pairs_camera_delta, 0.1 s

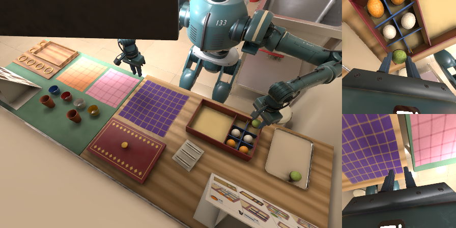R -182 -220 933, 5 53 85, -86 -41 31, 26. L 390 37 774, 4 53 84, -30 -80 52, 37. Base. Camera 785, -5 -53 -85

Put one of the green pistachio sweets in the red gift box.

R: position x=+0 y=+0 z=+0 | L: position x=+0 y=+10 z=+17 rotation rx=+0.0 ry=+0.0 rz=+0.0 grip=-4
